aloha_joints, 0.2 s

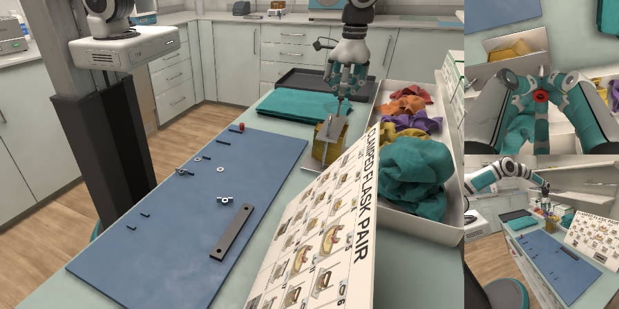R joints -6 60 55 -1 65 -9, 761 75 199, -2 -2 -100, 96 27 -2, 12, tips 0 -14 145, 12 -5 145, 8 11 145, -9 12 145, -14 -5 145. Torso joints 730. Base. Camera 739 -759 496, -31 78 -54, 94 35 -4
[-0.110, 1.054, 0.966, -0.017, 1.138, -0.156, 0.08, 0.000, -0.014, 0.145, 0.012, -0.005, 0.145, 0.008, 0.011, 0.145, -0.009, 0.012, 0.145, -0.014, -0.005, 0.145, 0.730, 0.000, 0.000, 0.000]

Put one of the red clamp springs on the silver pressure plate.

[-0.110, 1.056, 0.962, -0.017, 1.139, -0.156, 0.13, 0.000, 0.011, 0.126, -0.018, 0.010, 0.118, -0.008, -0.018, 0.118, 0.007, -0.023, 0.112, 0.022, 0.006, 0.112, 0.730, 0.000, 0.000, 0.000]
